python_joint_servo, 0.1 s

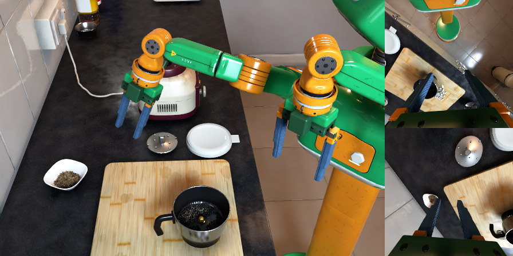R joints 123 -4 94 69 70 83 99, 424 -406 143, 30 -20 -93, -21 94 -27, 41. L joints 141 -12 -106 35 -39 115 -128, 330 -16 223, 0 0 -100, 0 100 0, 80. Torso joints 745. Camera 864 207 775, -56 -52 -65, -68 74 0
right.servo_j([2.140, -0.077, 1.636, 1.199, 1.227, 1.444, 1.736])
right.gripper.move(0.041)
left.servo_j([2.454, -0.214, -1.851, 0.609, -0.677, 2.011, -2.235])
left.gripper.move(0.080)
torso.move(0.745)

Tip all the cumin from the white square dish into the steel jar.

right.servo_j([2.064, -0.097, 1.730, 1.228, 1.339, 1.202, 1.649])
right.gripper.move(0.025)
left.servo_j([2.453, -0.215, -1.851, 0.606, -0.677, 2.014, -2.236])
